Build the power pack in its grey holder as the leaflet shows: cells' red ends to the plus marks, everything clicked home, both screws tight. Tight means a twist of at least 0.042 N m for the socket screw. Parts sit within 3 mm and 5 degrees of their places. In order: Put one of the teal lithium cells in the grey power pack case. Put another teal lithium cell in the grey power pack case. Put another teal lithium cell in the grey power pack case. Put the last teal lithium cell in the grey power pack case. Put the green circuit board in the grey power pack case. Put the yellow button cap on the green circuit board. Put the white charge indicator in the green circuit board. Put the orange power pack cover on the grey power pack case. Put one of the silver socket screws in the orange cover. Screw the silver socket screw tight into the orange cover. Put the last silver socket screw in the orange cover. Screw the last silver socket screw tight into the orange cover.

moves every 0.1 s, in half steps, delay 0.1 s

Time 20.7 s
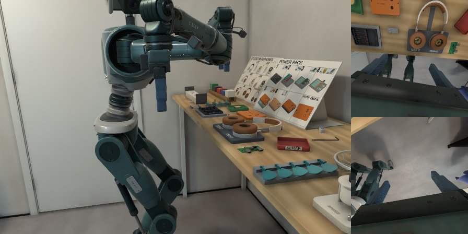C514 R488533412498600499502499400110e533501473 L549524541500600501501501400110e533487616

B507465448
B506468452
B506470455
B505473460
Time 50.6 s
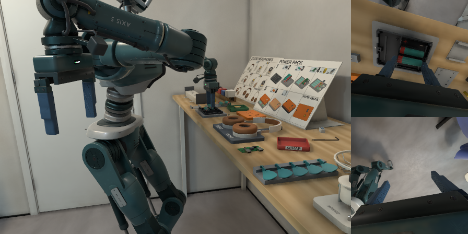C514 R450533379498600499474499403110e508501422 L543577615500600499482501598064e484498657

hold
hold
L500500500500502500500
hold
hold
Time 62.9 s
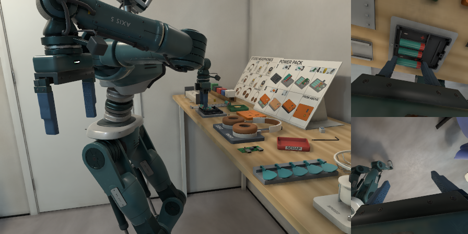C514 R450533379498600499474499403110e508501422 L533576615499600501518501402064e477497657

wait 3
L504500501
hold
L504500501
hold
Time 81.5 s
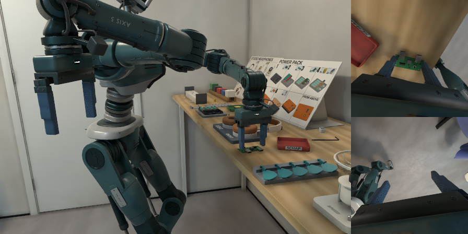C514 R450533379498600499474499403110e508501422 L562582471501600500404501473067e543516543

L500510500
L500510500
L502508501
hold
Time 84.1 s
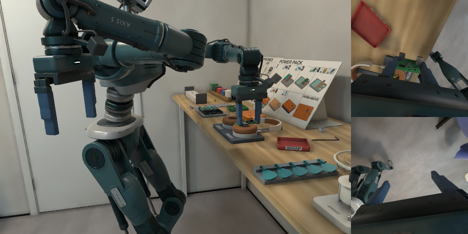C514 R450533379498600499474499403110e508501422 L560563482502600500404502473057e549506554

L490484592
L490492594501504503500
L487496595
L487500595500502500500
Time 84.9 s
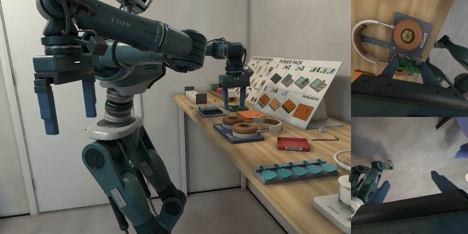C514 R450533379498600499474499403110e507501422 L555559521501600500403501477057e553504593

L489502595502504501500
L490502594
L490502594499504502500
L490502592
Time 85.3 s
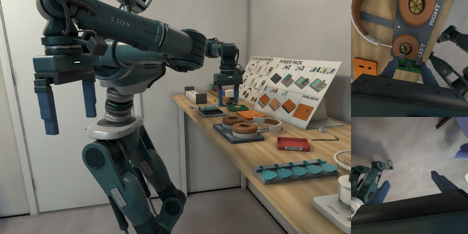C514 R450533379498600499474499403110e508501422 L553559538502600500402502479057e546503613

L489502595502502501500
L489504595502502501500
L488510593
L487518590500502500500
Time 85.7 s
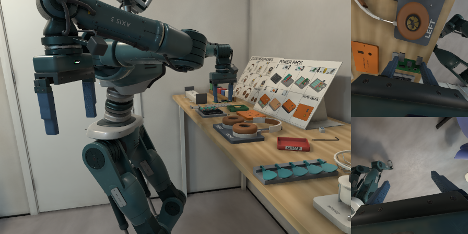C514 R450533379498600499474499403110e508501422 L551560560501600500402501481057e534503631

L487524590
L487526590
L487526589
L485528588
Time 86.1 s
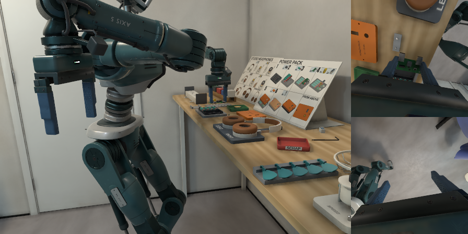C514 R450533379498600499474499403110e508501422 L548565579501600500402501482057e517503645

L487528584
L490532575
L492538554
L496544532
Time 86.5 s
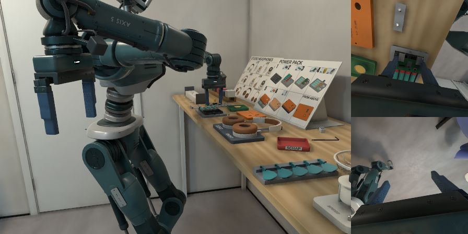C514 R450533379498600499474499403110e508501422 L545571595501600500402501482057e501501653

L497540514
L499530504
L500516500
hold
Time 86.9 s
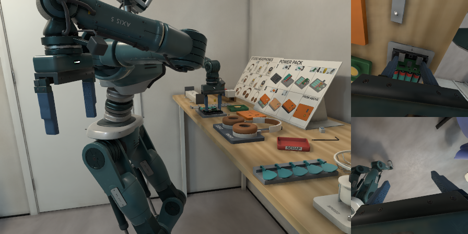C514 R450533379498600499474499403110e508501422 L545579598501600500402501482057e499501654

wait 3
L500500500
L502502501
L502504501
L499506502
hold
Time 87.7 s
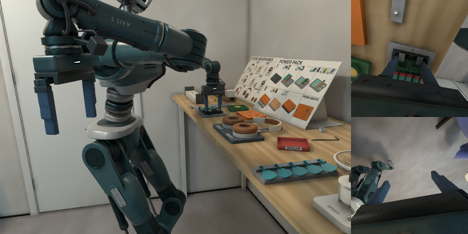C514 R450533379498600499474499403110e508501422 L545580598501600500402501482057e499501654

hold
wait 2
L500502500
L500504500
L500504500
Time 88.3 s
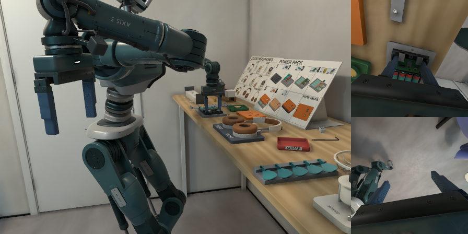C514 R450533379498600499474499403110e508501422 L545580599501600500402501482057e499501654

L500504500
L501504498
L501504498
L500504500
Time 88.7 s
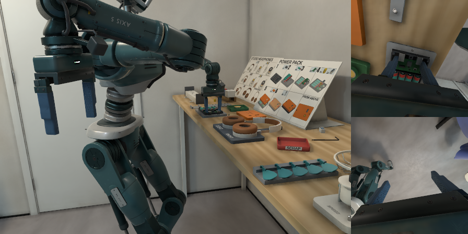C514 R450533379498600499474499403110e508501422 L545581599501600500402501482057e499501653

L499504502
L499506502
L499508502
L497508501
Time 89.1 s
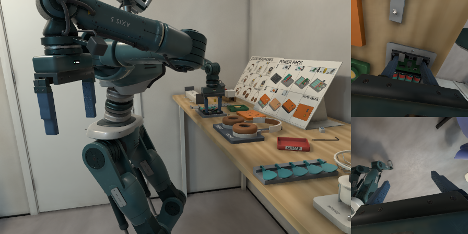C514 R450533379498600499474499403110e508501422 L545581598501600500402501482057e500501653

L500500500
hold
hold
hold
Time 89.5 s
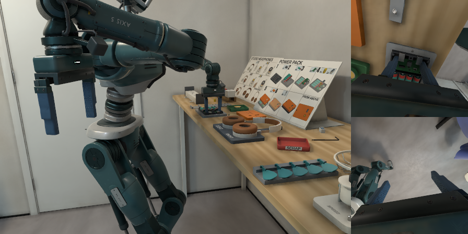C514 R450533379498600499474499403110e508501422 L545582598501600500402501482057e500502653

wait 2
L499500502
hold
L497500501
hold
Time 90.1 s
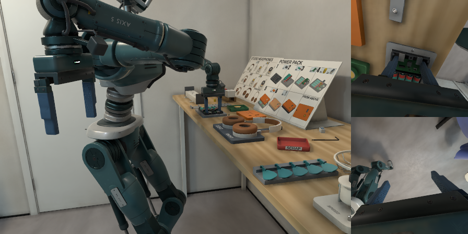C514 R450533379498600499474499403110e508501422 L545582599501600500402501482057e500501653

hold
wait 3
L500500500501500503500
L499502502
L499502502501500504500
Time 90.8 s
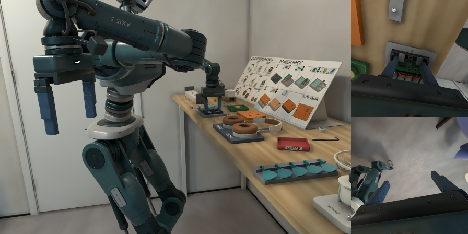C514 R450533379498600499474499403110e508501422 L544582599500600500402501482057e500501653

L499502502501500504500
L499504504501500504500
L499504504501500504500
hold
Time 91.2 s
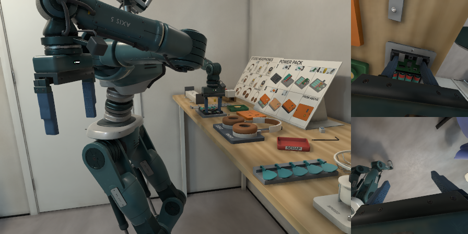C514 R450533379498600499474499403110e508501422 L544582599498600501402498482057e501502653

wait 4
L499504502
L499506502
L499508502
L497510503
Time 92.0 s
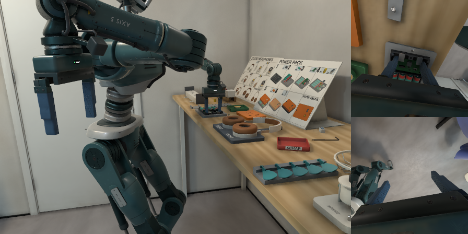C514 R450533379498600499474499403110e508501422 L544582599497600501402497482057e501502653

L497512503
L497514503
hold
L497516503
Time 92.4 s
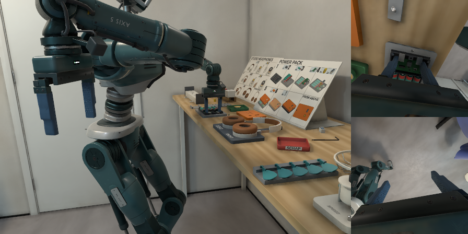C514 R450533379498600499474499403110e508501422 L544582599499600501402499482057e501502653

L497518503
L499500502499500502500
L499500502
L499502502501500503500
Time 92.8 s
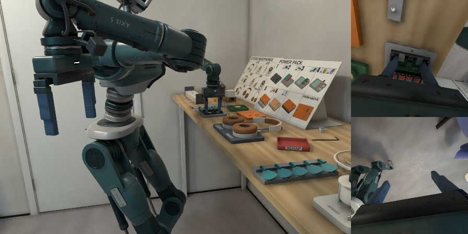C514 R450533379498600499474499403110e508501422 L544582599499600500402499482057e500502653

L499502502
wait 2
L497500503501500503500
hold
L499500502
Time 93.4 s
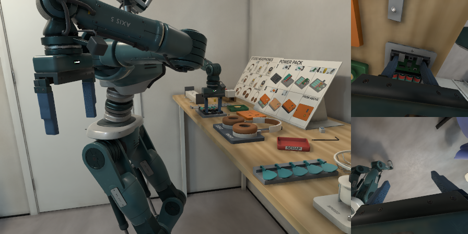C514 R450533379498600499474499403110e508501422 L544582599499600500402499482057e500502653

L499498502
L499498502502500501500
L499498502
hold
L499498502500500500500
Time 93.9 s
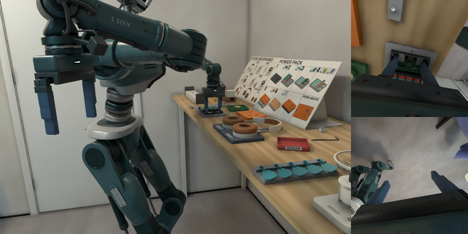C514 R450533379498600499474499403110e508501422 L544582599498600501402498482057e501502653

hold
hold
L499498502
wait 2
L499500502
L500502500502500501514
L500502500502500501505
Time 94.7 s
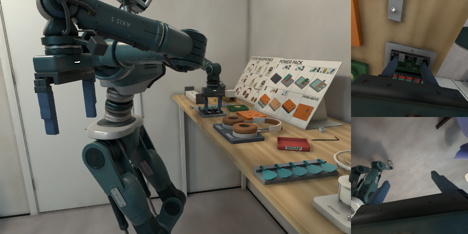C514 R450533379498600499474499403110e508501422 L544582599499600500402499482057e500502653

hold
hold
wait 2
L500490500
L500476500
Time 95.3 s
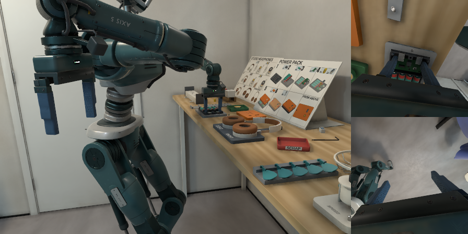C514 R450533379498600499474499403110e508501422 L544582599498600501402498482062e501502653

L500460500499500497500
L501450504
L505444523
L510446546
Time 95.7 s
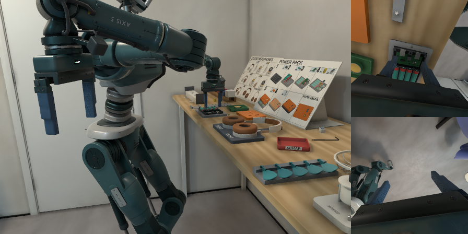C514 R450533379498600499474499403110e508501422 L544573599500600500402500482062e498500654

L514460570
L518476586500498500462
L521486594
L521488594
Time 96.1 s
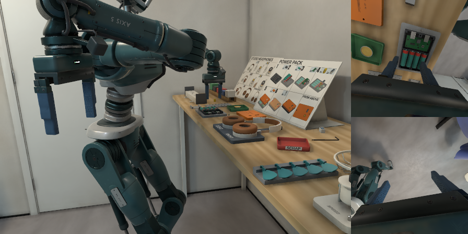C514 R450533379498600499474499403110e508501422 L547566612500600500402500482057e488497656

L520486591e469500504
L519486593
L519488595
L519492595
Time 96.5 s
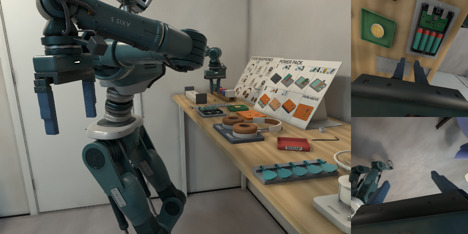C514 R450533379498600499474499403110e508501422 L552563634499600500402499481024e482497657

L518494592
L517498594
L515500594
L515500594501500498500
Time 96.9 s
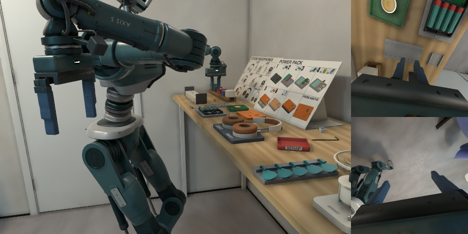C514 R450533379498600499474499403110e508501422 L555562651499600500402499481024e481496657

L513500593
L513500593
L514506591
L512514590
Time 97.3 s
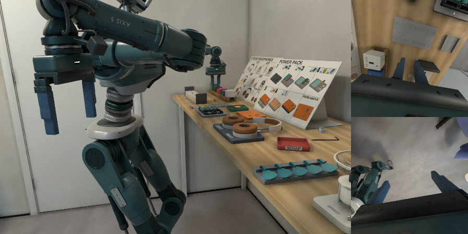C514 R450533379498600499474499403110e508501422 L558562673500600500402500482024e484496657

L506534576
L499552559
L497560533
L497556514
